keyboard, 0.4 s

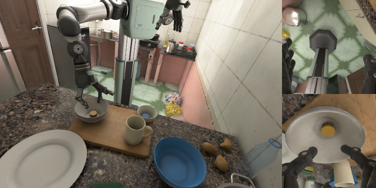R -162 402 488, 28 93 -23, 63 0 78, 43, tips 0 -31 145, 23 100 131, 0 30 147, -23 100 131. L 167 81 826, 0 100 0, -86 0 -51, 126, tips 0 76 145, 23 -74 147, 0 -74 147, -23 -74 147. Camera 509, 8 55 83, 99 -15 0

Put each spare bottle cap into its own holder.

R> r68 w35 z34 thumb 0 -13 0 middle 0 14 0
